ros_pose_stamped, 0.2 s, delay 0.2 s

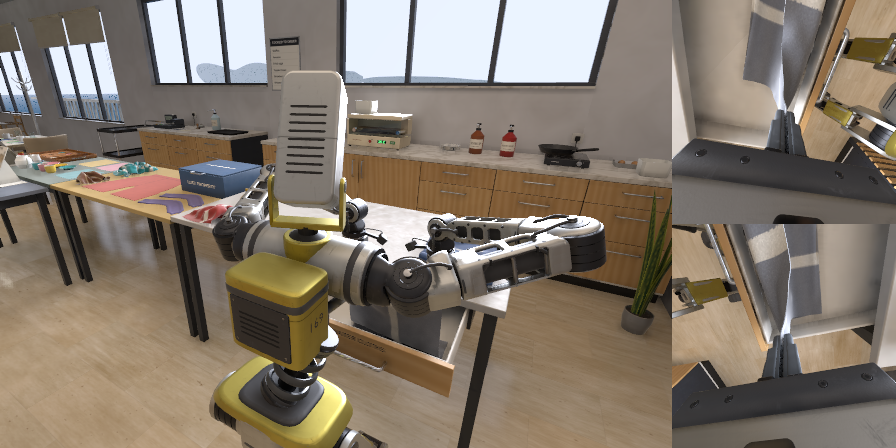R 314 -217 919, -2 -1 -100, 100 -1 -2, 2. L 316 32 918, -2 0 -100, -100 1 2, 2. Base. Camera -496 -367 1448, 81 45 -37, 49 -87 1
right_pose: {position: {x: 0.3138, y: -0.2173, z: 0.9186}, orientation: {x: -0.709, y: -0.705, z: 0.010, w: 0.007}}
right_gripper: {position: 0.0019}
left_pose: {position: {x: 0.3160, y: 0.0318, z: 0.9180}, orientation: {x: 0.705, y: -0.709, z: -0.008, w: 0.009}}
left_gripper: {position: 0.0018}
base: {forward: 0.0000, left: 0.0000, turn_left: 0.000}

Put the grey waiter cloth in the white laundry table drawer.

right_pose: {position: {x: 0.2913, y: -0.2178, z: 0.8946}, orientation: {x: -0.709, y: -0.705, z: 0.015, w: 0.013}}
right_gripper: {position: 0.0003}
left_pose: {position: {x: 0.2942, y: 0.0322, z: 0.8948}, orientation: {x: 0.705, y: -0.709, z: -0.015, w: 0.017}}
left_gripper: {position: 0.0001}
base: {forward: -0.0001, left: 0.0000, turn_left: 0.000}
